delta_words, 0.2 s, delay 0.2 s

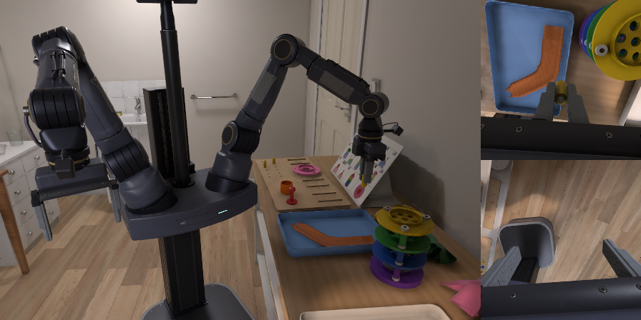R -308 311 524, 0 100 0, -87 0 -50, 110. L 373 387 886, 0 100 0, 10 0 -99, 14. Base. Camera 1410, -1 34 94, 100 3 0

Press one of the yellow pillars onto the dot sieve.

R right 0 tipaway 0 L right 29 up 13 near 100 tipaway 0 close 14 B500500500
